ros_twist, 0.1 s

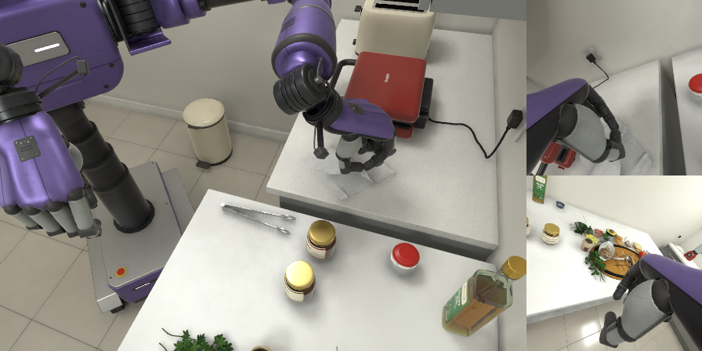R 656 84 1130, 0 0 -100, 100 0 0, 18, tips 29 51 196, 29 114 198, 11 76 130, -18 70 116, -37 68 105. L 726 739 995, 1 8 -100, -18 -98 -8, 0, tips 29 -68 195, 32 -91 197, 12 -79 109, -18 -75 98, -39 -73 89. Camera 1203 285 1754, -59 21 -78, 42 91 -7

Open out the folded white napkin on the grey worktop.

right_twist: {linear: {x: 0.000, y: 0.000, z: 0.000}, angular: {x: 0.00, y: 0.00, z: 0.00}}
right_gripper: {position: 0.018}
right_thumb: {thumb_x: 0.000, thumb_y: 0.000, thumb_z: 0.000}
right_index: {index_x: 0.000, index_y: 0.000, index_z: 0.000}
right_middle: {middle_x: 0.000, middle_y: 0.000, middle_z: 0.000}
right_ring: {ring_x: 0.000, ring_y: 0.000, ring_z: 0.000}
right_little: {little_x: 0.000, little_y: 0.000, little_z: 0.000}
left_twist: {linear: {x: 0.008, y: 0.130, z: 0.098}, angular: {x: 0.24, y: 0.06, z: -0.65}}
left_gripper: {position: 0.000}
left_thumb: {thumb_x: 0.000, thumb_y: 0.000, thumb_z: 0.000}
left_index: {index_x: 0.000, index_y: 0.000, index_z: 0.000}
left_middle: {middle_x: 0.000, middle_y: 0.000, middle_z: 0.000}
left_ring: {ring_x: 0.000, ring_y: 0.000, ring_z: 0.000}
left_little: {little_x: 0.000, little_y: 0.000, little_z: 0.000}
